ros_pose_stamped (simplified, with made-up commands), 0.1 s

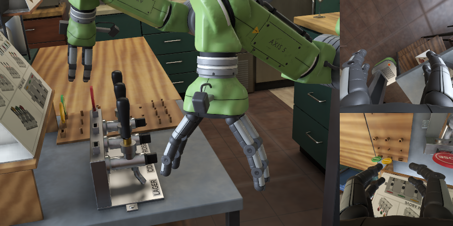R 640 -173 214, 22 -34 -91, -1 94 -35, 57, tips 19 -37 147, 18 36 147, -18 36 147, -18 -36 147. L 423 360 168, 11 16 -98, 84 -54 0, 126, tips 18 74 147, 18 -74 147, -18 -74 147, -18 74 147. Base. Camera 565 905 501, -13 -92 -38, -98 17 -7
right_pose: {position: {x: 0.6395, y: -0.1735, z: 0.2142}, orientation: {x: -0.024, y: 0.978, z: -0.177, w: 0.110}}
right_gripper: {position: 0.0570}
right_thumb: {thumb_x: 0.0186, thumb_y: -0.0371, thumb_z: 0.1467}
right_index: {index_x: 0.0184, index_y: 0.0359, index_z: 0.1466}
right_middle: {middle_x: -0.0184, middle_y: 0.0362, middle_z: 0.1466}
right_ring: {ring_x: -0.0184, ring_y: -0.0360, ring_z: 0.1467}
left_pose: {position: {x: 0.4228, y: 0.3598, z: 0.1682}, orientation: {x: -0.874, y: -0.476, z: -0.086, w: 0.046}}
left_gripper: {position: 0.1261}
left_thumb: {thumb_x: 0.0184, thumb_y: 0.0740, thumb_z: 0.1466}
left_index: {index_x: 0.0184, index_y: -0.0741, index_z: 0.1465}
left_middle: {middle_x: -0.0184, middle_y: -0.0741, middle_z: 0.1465}
left_ring: {ring_x: -0.0184, ring_y: 0.0741, ring_z: 0.1465}
base: {forward: 0.0000, left: 0.0000, turn_left: 0.000}

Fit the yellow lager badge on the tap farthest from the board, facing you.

right_pose: {position: {x: 0.6582, y: -0.2111, z: 0.1857}, orientation: {x: -0.023, y: 0.977, z: -0.180, w: 0.116}}
right_gripper: {position: 0.0630}
right_thumb: {thumb_x: 0.0186, thumb_y: -0.0393, thumb_z: 0.1468}
right_index: {index_x: 0.0184, index_y: 0.0397, index_z: 0.1469}
right_middle: {middle_x: -0.0184, middle_y: 0.0400, middle_z: 0.1469}
right_ring: {ring_x: -0.0184, ring_y: -0.0398, ring_z: 0.1470}
left_pose: {position: {x: 0.4224, y: 0.3600, z: 0.1683}, orientation: {x: -0.874, y: -0.476, z: -0.087, w: 0.046}}
base: {forward: 0.0002, left: 0.0001, turn_left: 0.000}
